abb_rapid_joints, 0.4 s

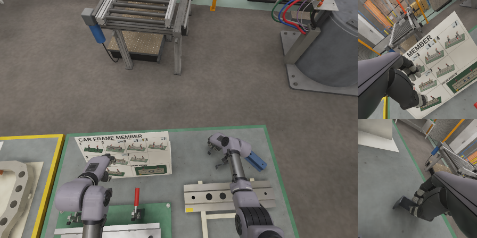R joints 15 0 58 33 -50 -59, 505 -195 48, 0 0 -100, 73 68 0, 10, tips 15 34 125, 21 58 126, 5 60 126, -11 40 66, -27 38 60. L joints -24 4 132 2 -71 3, 341 281 262, 0 0 -100, -100 0 0, 44, tips 15 -17 124, 23 -76 125, 5 -76 125, -11 -40 66, -27 -37 59. Torso joints 713. Base. Head 0 64. Camera 222 0 985, 44 0 -90, 0 -100 0
T_ROB_R: MoveAbsJ [15.4,0.1,58.2,32.6,-49.8,-59.3], vmax, fine, tool0;
T_ROB_R: g_MoveTo 10.0;
T_ROB_R: Set_thumb [15.2,34.0,124.8];
T_ROB_R: Set_index [21.4,58.2,125.6];
T_ROB_R: Set_middle [5.0,59.7,125.7];
T_ROB_R: Set_ring [-11.3,39.6,66.4];
T_ROB_R: Set_little [-27.1,38.0,60.0];
T_ROB_L: MoveAbsJ [-23.5,4.1,131.6,2.4,-70.9,2.8], vmax, fine, tool0;
T_ROB_L: g_MoveTo 43.7;
T_ROB_L: Set_thumb [14.7,-17.4,124.4];
T_ROB_L: Set_index [23.1,-76.3,125.5];
T_ROB_L: Set_middle [5.0,-75.9,125.0];
T_ROB_L: Set_ring [-11.3,-40.2,65.8];
T_ROB_L: Set_little [-27.0,-37.4,59.4];
Set_torso [712.9];
Set_base [0.0,0.0,0.0];
Set_head [-0.1,63.9];

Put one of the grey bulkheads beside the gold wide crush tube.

T_ROB_R: g_MoveTo 0.0;
T_ROB_R: Set_thumb [15.2,43.3,123.8];
T_ROB_R: Set_index [20.3,51.0,125.7];
T_ROB_R: Set_middle [5.0,50.0,124.8];
T_ROB_R: Set_ring [-11.4,39.5,66.5];
T_ROB_R: Set_little [-27.1,38.0,60.1];
T_ROB_L: g_MoveTo 43.8;
T_ROB_L: Set_thumb [14.8,-17.1,124.7];
T_ROB_L: Set_middle [5.0,-75.7,124.9];
T_ROB_L: Set_ring [-11.4,-40.2,65.9];
T_ROB_L: Set_little [-27.3,-37.6,59.2];
Set_base [0.0,0.1,0.0];
Set_head [0.1,64.0];
